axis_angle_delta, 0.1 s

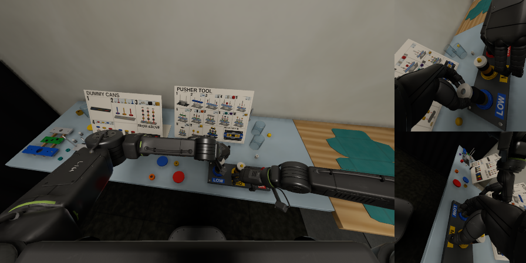R 301 -184 110, 0 0 -100, 46 89 0, 51, tips 12 7 104, 20 71 105, 5 71 105, -9 33 56, -18 33 50. L 406 -106 124, 0 0 -100, -68 74 0, 31, tips 13 -17 104, 20 -60 106, 5 -60 105, -9 -35 47, -18 -35 43. Base. Head 0 50. Camera 130 -3 652, 64 0 -77, 0 -100 0

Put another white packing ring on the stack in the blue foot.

right position: 0.0 0.1 0.0; gripper: 5.2; thumb: 0.0 0.0 0.0; index: 0.0 0.0 0.0; middle: 0.0 0.0 0.0; ring: 0.0 0.0 0.0; little: 0.0 0.0 0.0
left position: -0.1 -0.6 -0.2; rotation: -0.84 -0.51 -0.17 0.3; gripper: 1.6; thumb: 0.1 -1.5 -0.3; index: -0.1 0.8 -0.2; middle: 0.0 0.5 -0.2; ring: 0.0 0.1 0.0; little: 0.0 0.0 0.0
base: 0.0 0.0 0.0
